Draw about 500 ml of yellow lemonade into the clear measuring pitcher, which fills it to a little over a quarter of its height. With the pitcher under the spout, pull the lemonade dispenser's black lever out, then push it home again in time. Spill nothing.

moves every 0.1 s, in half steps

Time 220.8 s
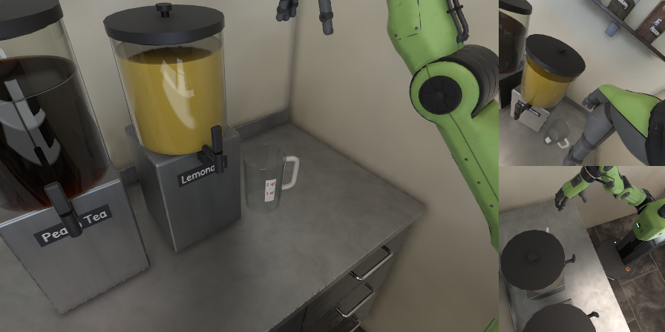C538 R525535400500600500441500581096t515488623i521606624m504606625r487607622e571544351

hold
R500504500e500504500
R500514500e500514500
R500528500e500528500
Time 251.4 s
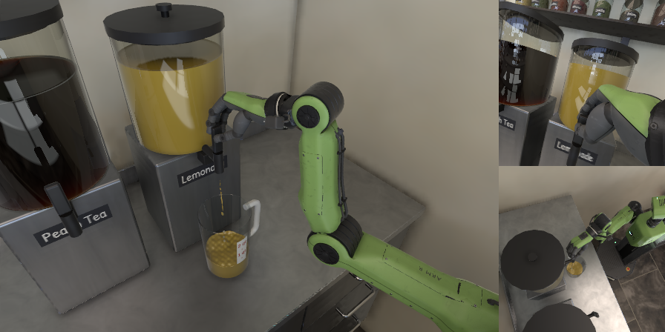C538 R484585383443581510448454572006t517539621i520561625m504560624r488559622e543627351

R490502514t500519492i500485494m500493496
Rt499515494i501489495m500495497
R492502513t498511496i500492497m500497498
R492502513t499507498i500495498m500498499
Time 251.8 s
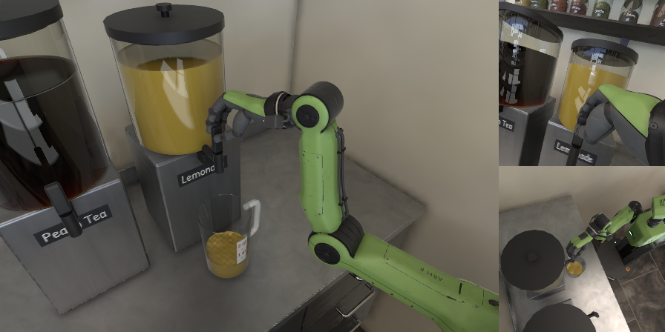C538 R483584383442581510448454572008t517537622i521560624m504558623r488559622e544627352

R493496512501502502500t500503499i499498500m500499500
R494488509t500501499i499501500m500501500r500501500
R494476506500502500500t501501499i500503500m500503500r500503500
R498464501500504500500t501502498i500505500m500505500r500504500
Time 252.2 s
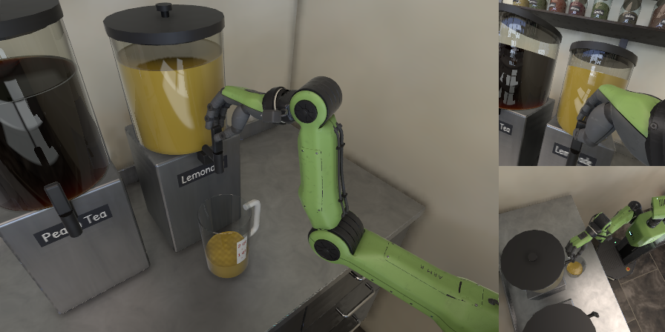C538 R483582384442581511449454573016t516529623i520561624m504559623r488560622e544624352

R507454493t501503499i500506501m500505501r500505500
R512448485501504502500t500496500i500507501m500509501r500510500
R520450475t499492502i501506501m500508502
R526456466500502500500t499492502
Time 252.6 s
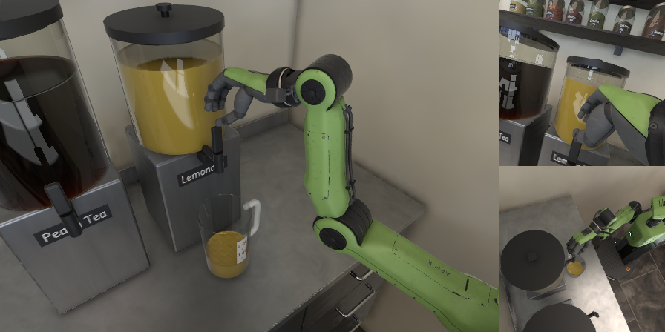C538 R485571381442581513452454574026t516528623i520569625m504568624r488570622e545614351

R529468460t499495501i501502500m500503501
R529478457
R527488461500498500500i500501500
R523492466501498502500
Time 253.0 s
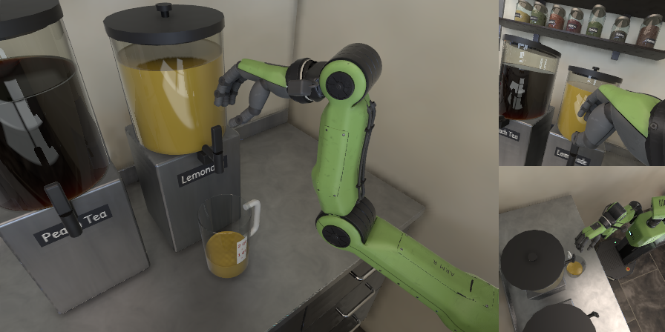C538 R491566373442580513452453574033t516523624i521571625m504571625r488572622e545611349

R519498471501496502500
R516500477
R510500486500498500500
hold
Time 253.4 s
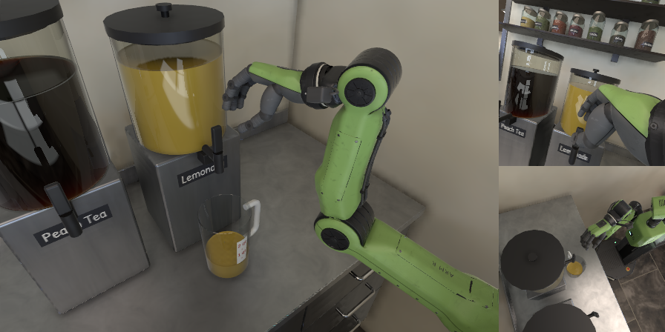C538 R495565368441580512451452573033t516523624i521571625m504571625r488572622e545611348

hold
hold
hold
hold
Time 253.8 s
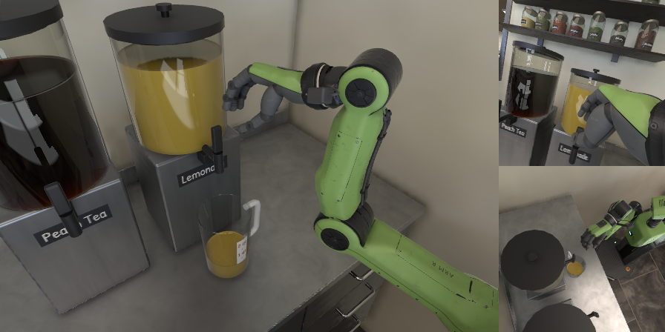C538 R495565368441580512451452573033t516523624i521571625m504571625r488572622e545611348

hold
hold
hold
hold
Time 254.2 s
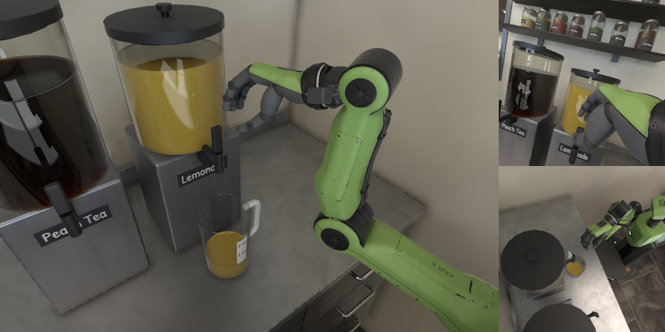C538 R495565368441580512451452573033t516523624i521571625m504571625r488572622e545611348

hold
hold
hold
hold
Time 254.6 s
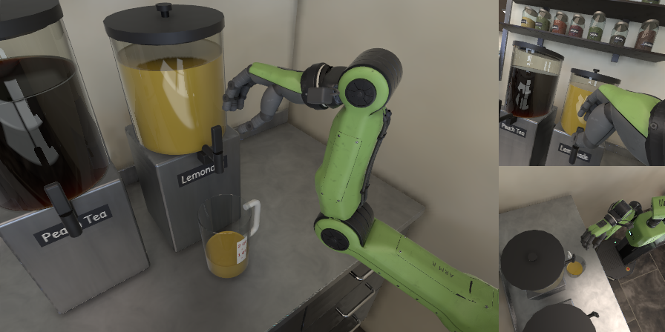C538 R495565368441580512451452573033t516523624i521571625m504571625r488572622e545611348

hold
hold
hold
hold
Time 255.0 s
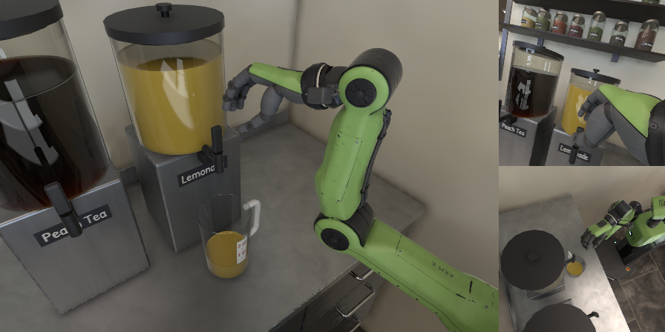C538 R495565368441580512451452573033t516523624i521571625m504571625r488572622e545611348

done
